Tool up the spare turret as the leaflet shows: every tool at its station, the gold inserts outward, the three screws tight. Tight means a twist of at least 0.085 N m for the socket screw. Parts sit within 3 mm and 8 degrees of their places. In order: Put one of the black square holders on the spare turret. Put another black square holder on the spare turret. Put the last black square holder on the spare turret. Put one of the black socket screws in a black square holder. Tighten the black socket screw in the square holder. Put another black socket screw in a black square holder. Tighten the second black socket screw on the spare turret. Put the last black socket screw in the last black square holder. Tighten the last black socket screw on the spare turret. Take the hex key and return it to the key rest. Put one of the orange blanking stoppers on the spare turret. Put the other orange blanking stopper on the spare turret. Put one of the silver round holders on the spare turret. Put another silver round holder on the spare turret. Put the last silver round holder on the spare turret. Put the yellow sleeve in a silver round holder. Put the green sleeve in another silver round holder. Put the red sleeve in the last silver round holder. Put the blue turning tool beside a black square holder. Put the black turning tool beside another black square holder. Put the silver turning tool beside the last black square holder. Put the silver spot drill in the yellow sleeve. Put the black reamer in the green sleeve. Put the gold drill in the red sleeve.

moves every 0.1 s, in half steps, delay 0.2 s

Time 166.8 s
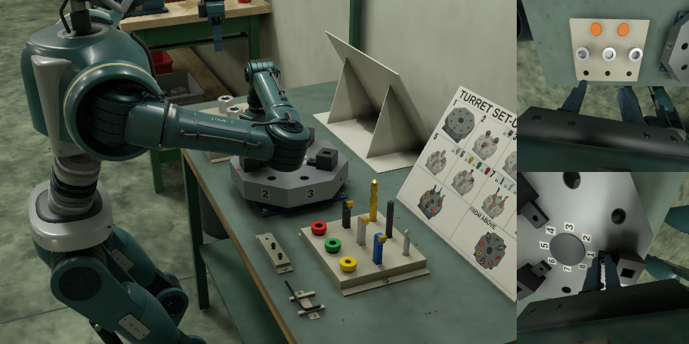C528 R496678593499600500424500435008e507633520 L465634681500600500513500401054e396604697

R500500497499502499500
hold
hold
R501500499500474500514
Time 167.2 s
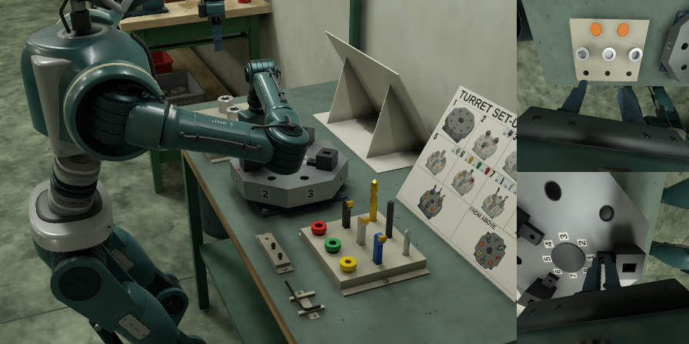C528 R496678593500600500414500449008e506634520 L465634681500600500513500401054e396604697

R501500499500446500505
R500500497500420500500e504482499
R499500499500400500500
R499500499500392500500
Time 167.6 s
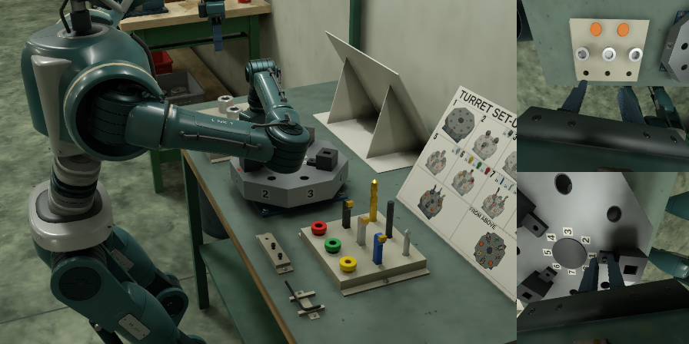C528 R496678594500600500424500435013e507633520 L465634681500600500513500401054e396604697

R500500500500392500500
R500500500500390500500
R500500500500392500500e504482502
R500500500500392500500
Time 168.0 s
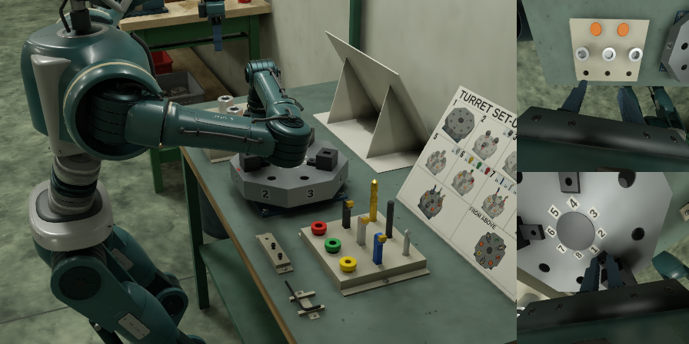C528 R496678593500600500492500400013e508630519 L465634681500600500513500401054e396604697

R500500500499392499500
R500500500500392500500
R500500500500392500500
R501500499500390500500e503484500
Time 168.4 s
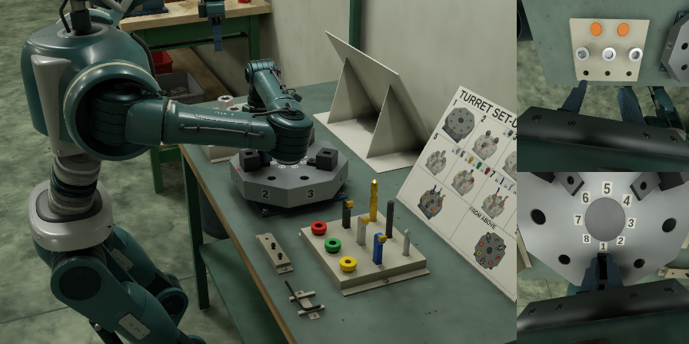C528 R496678593500600500567500426013e508627519 L465634681500600500513500401054e396604697

R500500500500392500500
R500500500500392500500
R500500500500392500500
R500500500500392500500e501486504
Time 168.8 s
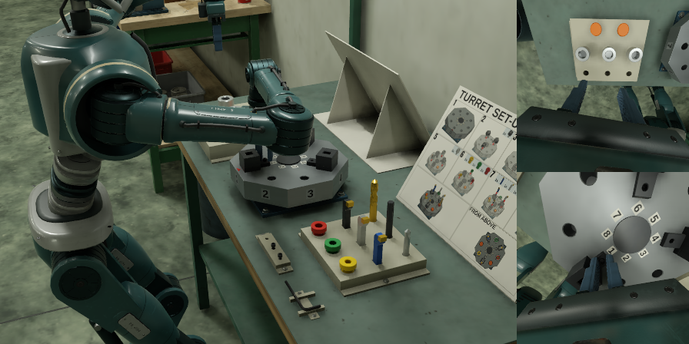C528 R497678593500600500600500497013e509624519 L465634681500600500513500401054e396604697

R500500500500390500500
R500500500500390500500
R499500499500396500500
R500500500501412499500
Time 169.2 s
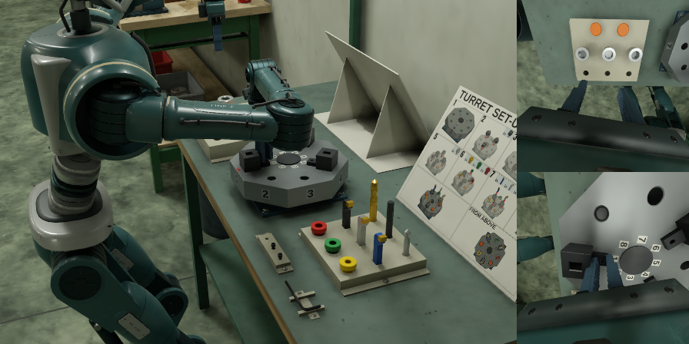C528 R497678594500600500571500571013e509622519 L465634681500600500513500401054e396603697

R500500500501434499500
R500500500500464500500
hold
R500500500500498500500
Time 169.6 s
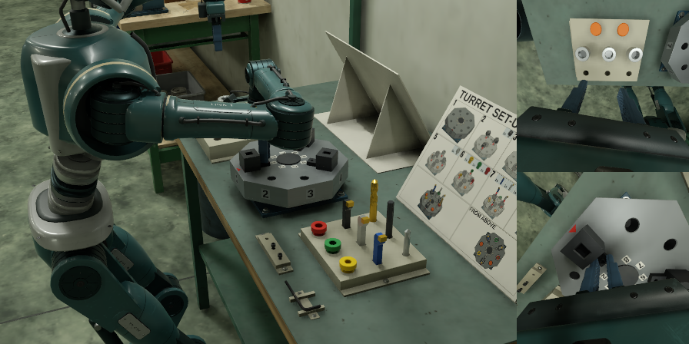C528 R496678594500600501514499599013e509621519 L465634681500600500513500401054e396603697

hold
hold
R500500500500526500486e501494499
R500500500500554500500
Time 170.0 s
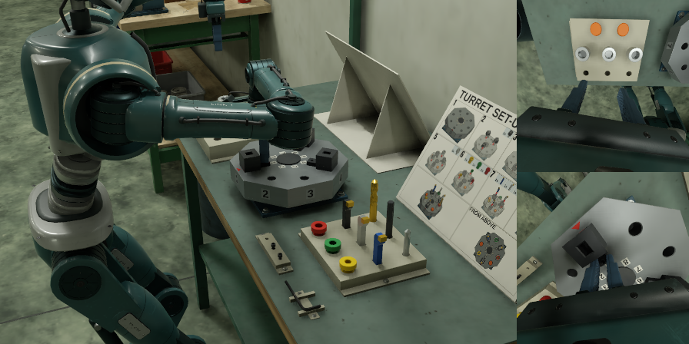C528 R496678594500600501507499600013e509621519 L465634681500600500513500401054e396603697

R500498500500580500500
R500498500500598500500
R500498500500606500500
R500498500500606500500
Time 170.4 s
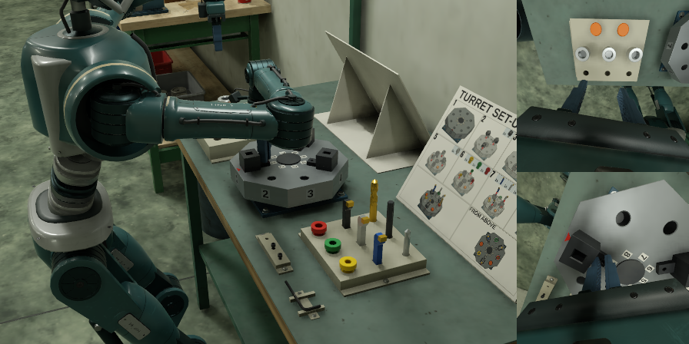C528 R496678593500600500551499586008e509621519 L465634681500600500513500401054e396604697

R500498500500608500500e499506501
R500498500500608500500
R500498500500608500500
R500498500500608500500e499506501
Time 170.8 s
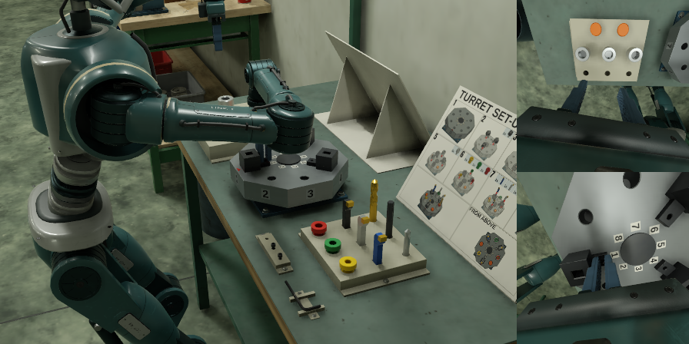C528 R496678593501600500597499523008e509624519 L465634681500600500513500401054e396604697

R501498501500608500500
R501498501500610500500
R501498501500608500500
R501498501500608500500
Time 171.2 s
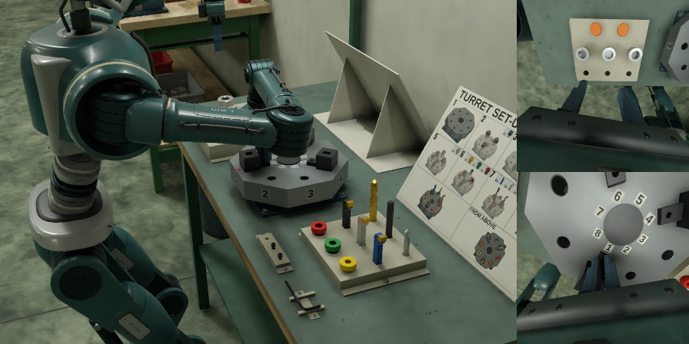C528 R496678593500600499584499445008e509625519 L465634681500600500513500401054e396603697

R501498501501608499500e499508499
R503498500501608499500
R501498499501610499500
R501498499500608500500
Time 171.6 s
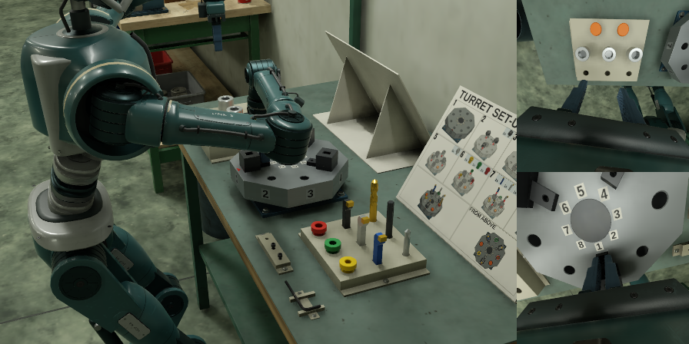C528 R496678593500600499518499402008e508628520 L465634681500600500513500401054e396604697

R501498499500608500500e497510500
R500498500500606500500
R500500500500590500500
R500500500500568500500
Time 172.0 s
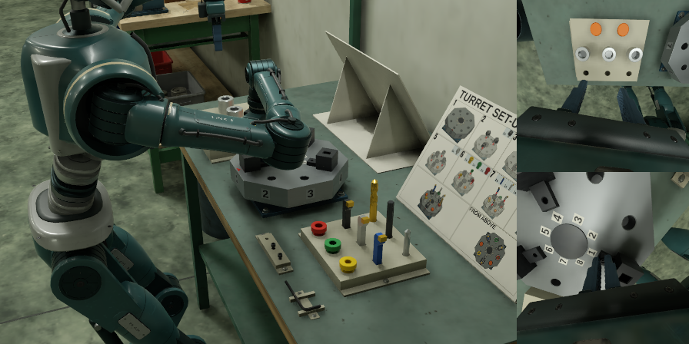C528 R496678593500600500442500419008e507632519 L465634681500600500513500401054e396604697

R500500500500538500500
hold
R500500500
hold
